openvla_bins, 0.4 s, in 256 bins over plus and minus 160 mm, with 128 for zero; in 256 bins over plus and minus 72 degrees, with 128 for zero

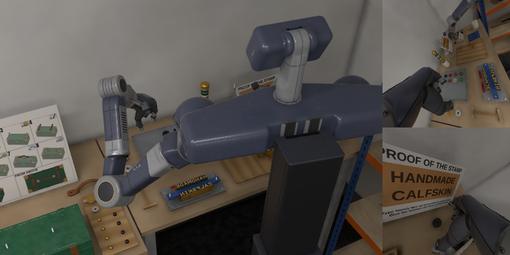R 361 -74 2053, -1 75 66, 33 -62 71, 71, tips 15 -12 123, 15 104 124, 6 43 74, -10 40 66, -22 39 59. L -148 -14 1589, 0 75 66, -62 52 -59, 21, tips 15 -22 124, 15 -72 126, 7 -44 74, -10 -41 66, -21 -40 60. Base. Camera 2147, 0 -75 -66

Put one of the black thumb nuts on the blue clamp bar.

128 136 136 128 129 127 125 128 143 126 128 116 129 128 128 128 128 128 128 128 128 128 128 128 128 128 128 128 54 128 128 128 128 128 128 128 128 128 128 128 128 128 128 128 128 128 128
